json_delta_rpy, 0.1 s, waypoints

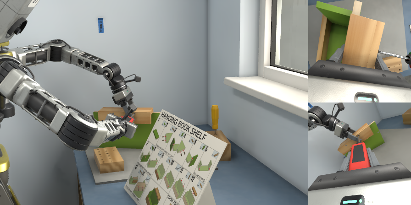R 465 -69 183, 52 84 -16, 74 -54 -40, 42. L 564 93 160, 35 -23 -91, -57 -82 -1, 76. Base. Camera -93 -1554 613, 41 89 -22, 91 -42 -3

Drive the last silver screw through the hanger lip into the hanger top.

{"right": {"position": {"x": 3.2, "y": 10.4, "z": 3.9}, "rotation": {"roll": 0.8, "pitch": 0.6, "yaw": 0.2}, "grip": 0.29}, "left": {"position": {"x": -10.4, "y": -15.8, "z": -1.0}, "rotation": {"roll": -0.9, "pitch": 0.6, "yaw": -1.4}, "grip": 0.32}}
